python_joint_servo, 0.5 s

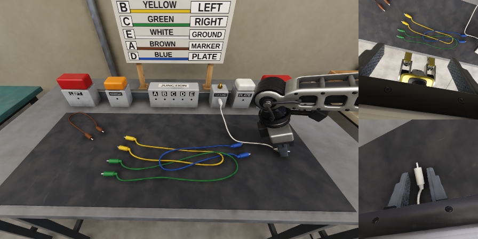R joints 102 49 -118 109 -98 99 163, 392 -315 16, -11 -49 -86, -97 23 0, 30. L joints 146 9 -118 50 -38 115 -142, 431 107 430, 0 0 -100, 0 -100 0, 110. Torso joints 349. Base. Head 0 43. Camera 123 0 386, 73 0 -68, 0 -100 0
right.servo_j([1.781, 0.846, -2.055, 1.907, -1.704, 1.721, 2.837])
right.gripper.move(0.030)
left.servo_j([2.554, 0.163, -2.064, 0.864, -0.657, 2.007, -2.479])
left.gripper.move(0.110)
torso.move(0.349)
base.move(0.000, 0.000, 0.000)
head.move(0.001, 0.749)

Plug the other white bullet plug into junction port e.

right.servo_j([1.785, 0.846, -2.052, 1.909, -1.702, 1.724, 2.833])
right.gripper.move(0.000)
